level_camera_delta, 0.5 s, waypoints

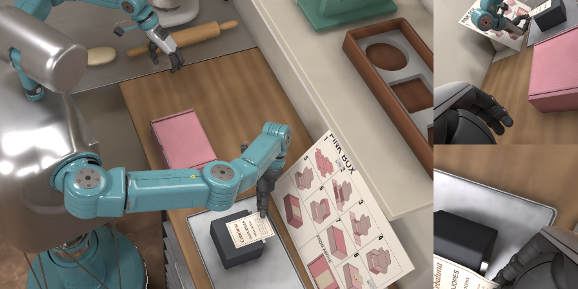R 202 1362 684, -8 21 -98, 2 98 21, 0, tips 15 38 125, 21 47 125, 5 50 126. L -88 1270 1136, 0 100 0, -89 0 47, 46, tips 15 -17 125, 21 -77 126, 4 -77 126. Base. Camera 2353, 5 83 56, 100 -6 0

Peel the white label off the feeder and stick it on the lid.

R507481504t502516494i499495498m500495497 L500500500500500500501t500500500i500500500m500500500
